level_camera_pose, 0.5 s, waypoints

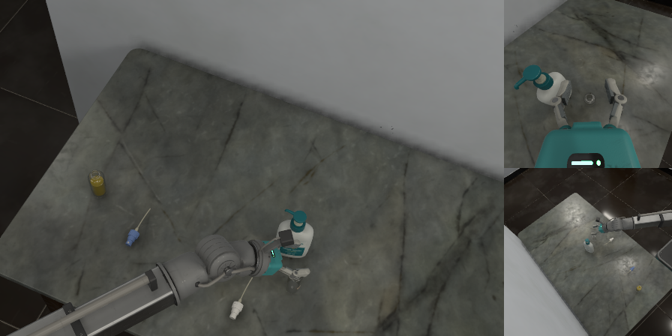R 176 1214 537, 85 47 23, 26 0 -96, 50. Camera 1379, 6 85 52, 100 -7 0
R544804384585547523526500404050

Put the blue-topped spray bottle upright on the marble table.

R547804385585547523526500404050
